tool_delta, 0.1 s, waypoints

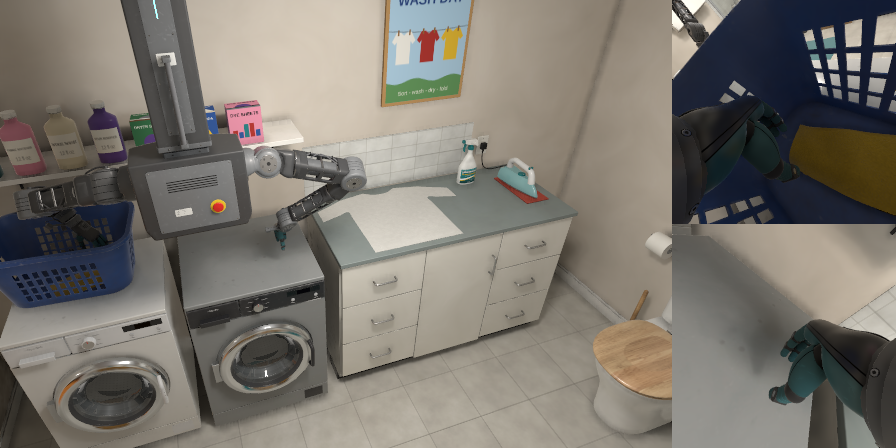R -260 1219 1648, 1 100 1, -34 -1 94, 54, tips 15 12 124, 21 81 125, 4 82 125, -13 82 122. L -1054 1183 1553, -8 100 6, -97 -9 23, 59, tips 15 -10 124, 21 -84 126, 4 -84 125, -13 -85 121. Base. Camera 2166, -1 56 83, 100 1 0

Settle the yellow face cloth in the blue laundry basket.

R501499500500500500501t500501500i500499500m500499500r500500500 L490493502500501510501t500500500i500500500m500500500r500500500 B500500500
